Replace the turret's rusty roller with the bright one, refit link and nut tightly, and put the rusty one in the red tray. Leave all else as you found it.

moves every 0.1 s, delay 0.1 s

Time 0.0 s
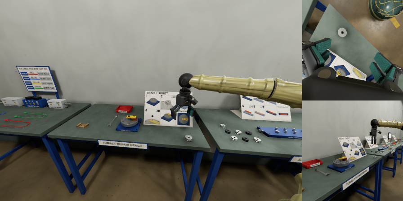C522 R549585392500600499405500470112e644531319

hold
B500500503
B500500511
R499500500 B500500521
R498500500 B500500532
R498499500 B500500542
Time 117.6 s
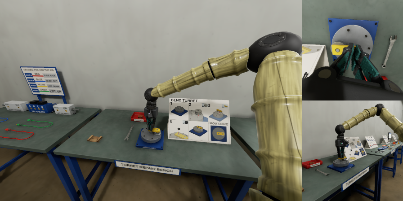C522 R500606394499600499412500548006e590495334

R499501499500555500500e470475484
R499501499500555500500
R499501499499555500500e462475481
R499501499499554500500e461478481
R499501499500555500500e458480481
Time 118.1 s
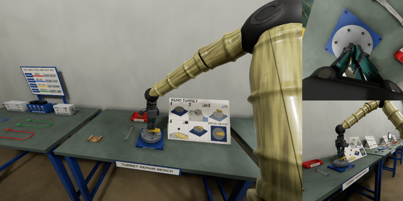C522 R500606394499600500495500600006e573481325

R499501499500552499500
R499501499500545499500e460486484
R499501499500540500500
R499501499500530500500e465492487
R499501499500514500500
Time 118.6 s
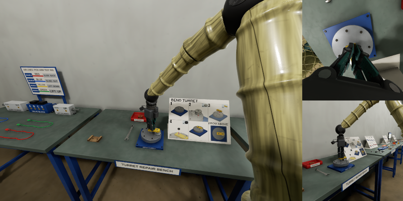C522 R500606394499600501575500566006e548472314

hold
hold
R499501499499499500514
hold
hold
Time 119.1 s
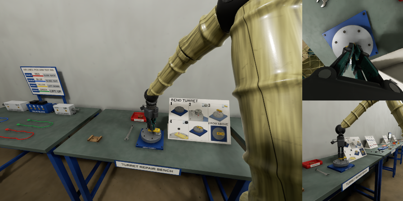C522 R500606394499600501577500563019e547471314

hold
R500500500500496500500
R500500500500477499500
R500500500500456500500e534510515
R500500500500447500500e546515519
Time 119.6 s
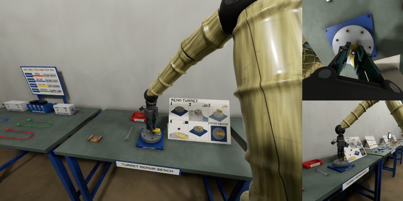C522 R500606394500600500552500585020e555473317

R500499500501445500500
R499499500500445500500e545521521
R499499500500445500500
R501500501500445500500e540525521
R500501500500445500500
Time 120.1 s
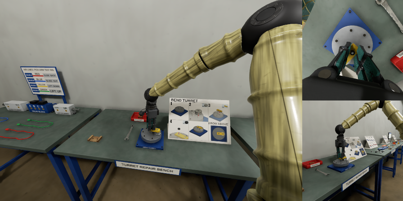C522 R500606394499600500454500589020e577484327

R499500499500445500500e534528519
R499500499500446500500
R500500500500446500500e527528517
R500500500500445500500
R500500500500445500500e522526515
